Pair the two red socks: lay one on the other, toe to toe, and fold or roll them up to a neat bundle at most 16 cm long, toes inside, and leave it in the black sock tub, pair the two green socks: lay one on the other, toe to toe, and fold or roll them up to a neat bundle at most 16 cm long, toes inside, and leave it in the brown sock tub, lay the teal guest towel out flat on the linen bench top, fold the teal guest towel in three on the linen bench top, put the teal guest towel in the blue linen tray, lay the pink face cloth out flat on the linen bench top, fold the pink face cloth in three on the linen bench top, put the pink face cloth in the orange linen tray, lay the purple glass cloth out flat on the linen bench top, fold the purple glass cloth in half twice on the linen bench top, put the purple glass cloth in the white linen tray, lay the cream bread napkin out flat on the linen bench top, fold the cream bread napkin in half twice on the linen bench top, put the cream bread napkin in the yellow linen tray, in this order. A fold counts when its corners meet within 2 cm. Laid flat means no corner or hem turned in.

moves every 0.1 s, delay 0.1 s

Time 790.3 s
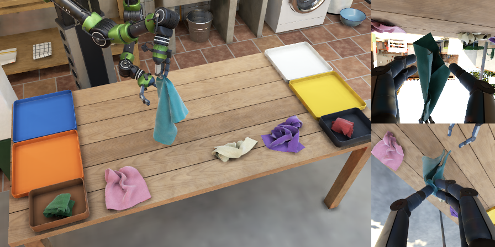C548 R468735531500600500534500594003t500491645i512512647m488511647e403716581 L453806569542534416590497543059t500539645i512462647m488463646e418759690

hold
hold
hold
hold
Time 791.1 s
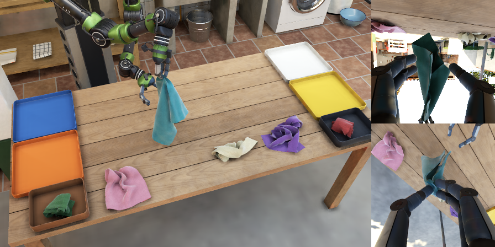C548 R468735531500600500534500594003t500491645i512512647m488511647e403716581 L453806569542534416590497543059t500539645i512462647m488463646e418759690

hold
hold
hold
hold
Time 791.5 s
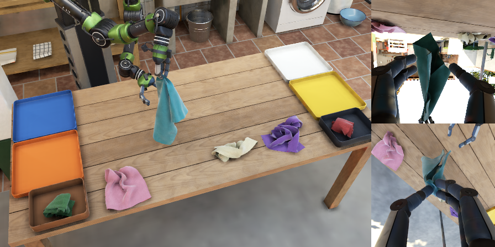C548 R468735531500600500534500594003t500491645i512512647m488511647e403716581 L453806569542534416590497543059t500539645i512462647m488463646e418759690

hold
hold
hold
hold
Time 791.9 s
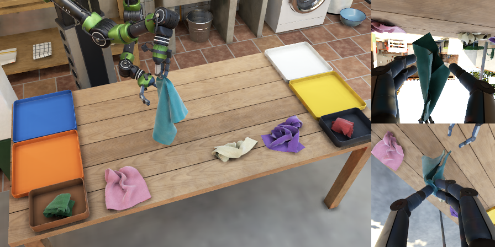C548 R468735531500600500534500594003t500491645i512512647m488511647e403716581 L453806569542534416590497543059t500539645i512462647m488463646e418759690

hold
hold
hold
L500499499t500499500i500501500m500501500
L501500495t500495500i500505500m500505500
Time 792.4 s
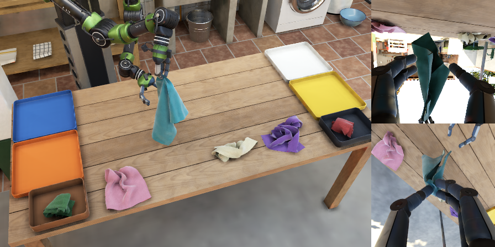C548 R468735531500600500534500594003t500491645i512512647m488511647e403716581 L453806569542534416590497543059t500539645i512462647m488463646e418759690

L504500489
L506501481t500495500i500505500m500505500
L509502474499500499500t500495500i500505500m500505500
L510503470t500497500i500502500m500502500
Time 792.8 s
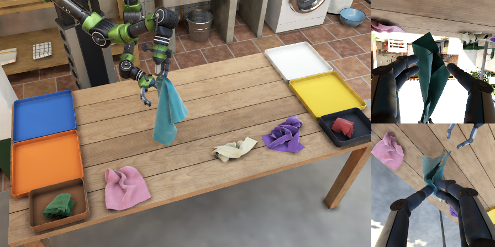C548 R468735531500600500534500594003t500491645i512512647m488511647e403716581 L454806566542533416590497543050t500534645i512467647m488467646e418760687

L511502468t500494499i500505499m500505499
L511502468t500499500i500502500m500501500
L510502469499500500500t500496499i500504499m500504499
L509502474t500501501i500500501m500500501
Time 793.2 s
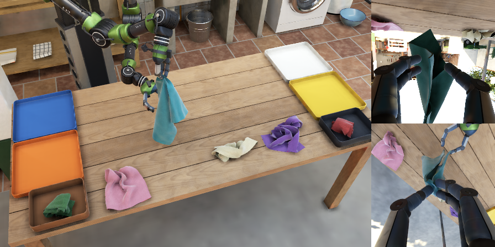C548 R468735531500600500534500594003t500491645i512512647m488511647e403716581 L458808556542532415590496543041t500529645i512471646m488471646e418760677

L506501480
hold
L501499495
R499499501
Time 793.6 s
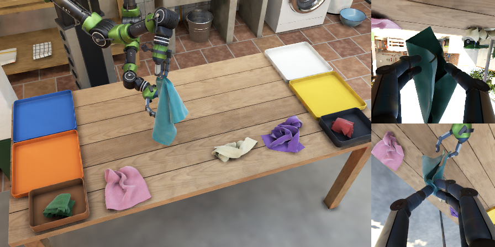C548 R468735531500600500534500594003t500491645i512512647m488511647e403716581 L461808549542532415590497543042t500530646i512471647m488471647e418759669

L500499500
hold
hold
hold
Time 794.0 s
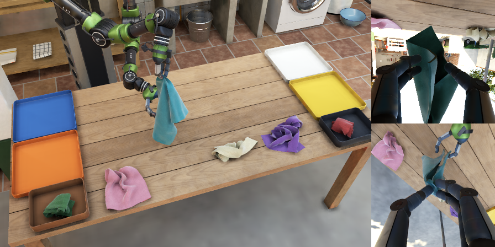C548 R468735531500600500534500594003t500491645i512512647m488511647e403716581 L461808548542532415590497543042t500530646i512471647m488471647e418759668

hold
hold
hold
hold
hold
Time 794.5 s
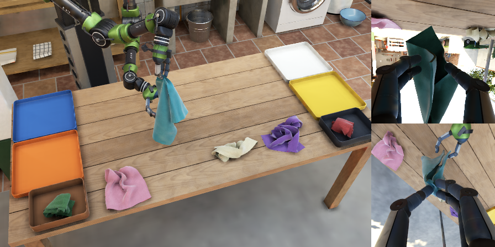C548 R468735531500600500534500594003t500491645i512512647m488511647e403716581 L461808548542532415590497543042t500530646i512471647m488471647e418759668

hold
hold
hold
hold
hold
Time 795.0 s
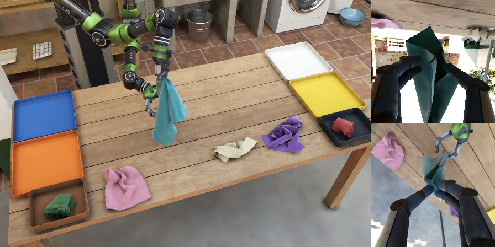C548 R468735531500600500534500594003t500491645i512512647m488511647e403716581 L461808548542532415590497543042t500530646i512471647m488471647e418759668

hold
hold
hold
Lt500494500i500506500m500506500
hold
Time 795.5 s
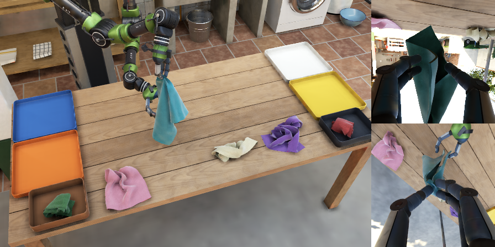C548 R468735531500600500534500594003t500491645i512512647m488511647e403716581 L461808548542532415590497543042t500530646i512471647m488471647e418759668

Lt500494500i500506500m500506500
Lt500494500i500507500m500506500
Lt500494500i500506500m500506500
Lt500494500i500507500m500506500
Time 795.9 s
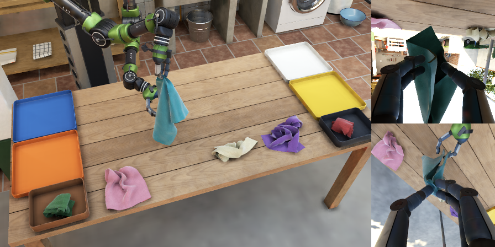C548 R468735531500600500534500594003t500491645i512512647m488511647e403716581 L461808548542532415590497543026t500522646i512479647m488479647e418759668

Lt500494500i500507500m500506500
Lt500494500i500507500m500506500
Lt500494500i500507500m500506500
Lt500494499i500507499m500506499
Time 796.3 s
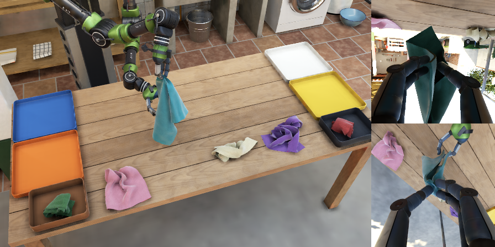C548 R468735531500600500534500594003t500491645i512512647m488511647e403716581 L461808548542532415590497543012t500515646i512487647m488486647e418759668

Lt500494499i500507499m500506499
Lt500494500i500506500m500506500
Li500505500
Lt500495500i500506500m500505500
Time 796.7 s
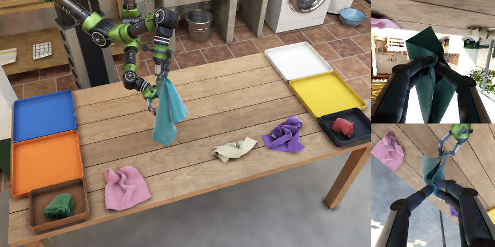C548 R468735531500600500534500594003t500491645i512512647m488511647e403716581 L461808548542532415590497543000t500509646i512493647m488492647e418759668

Lt500493499i500507499m500506499
Lt500497499m500507499
Lt500495498m500504499
Lt500491496i500509496m500507497
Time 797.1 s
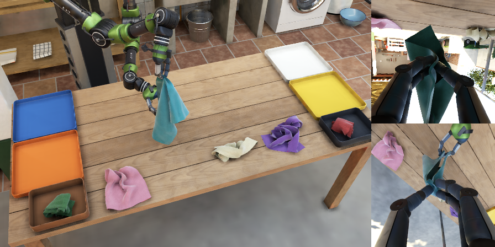C548 R468735531500600500534500594003t500491645i512512647m488511647e403716581 L461808548542532415590497543000t500509647i512494649m488494648e418759668

Lt500487494i500511495m500509496
hold
hold
hold
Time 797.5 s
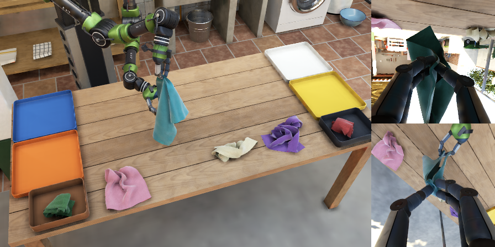C548 R468735531500600500534500594003t500491645i512512647m488511647e403716581 L461808548542532415590497543000t500508646i512496648m488495647e418759668

Li500509496
hold
hold
hold
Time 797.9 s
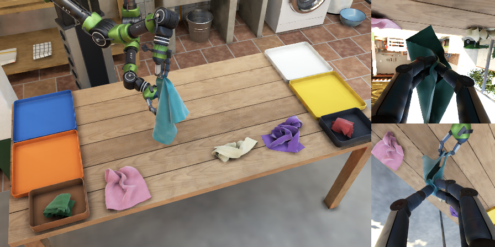C548 R468735531500600500534500594003t500491645i512512647m488511647e403716581 L461808548542532415590497543000t500508646i512496648m488495647e418759668

hold
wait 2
R499499499499499499500 L498493507500500502500
R501500497498499498500 L498487514500500505500
R502501495497498497500 L497478522501500509500
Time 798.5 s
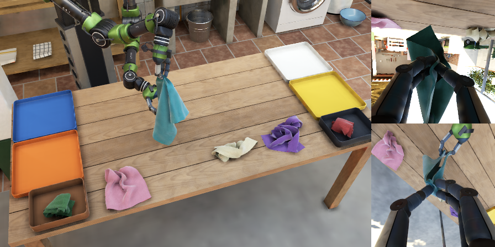C548 R468735531500600500533500594003t500491645i512512647m488511647e403716581 L461807549542532415590498543000t500508646i512496648m488495647e418759669

R504502493496497497500 L497471528501501512500
R506503492495496497500 L496465531501501514500
R507505491495496497500 L496462532500501516500
R508507490495495496500 L497460530500501516500
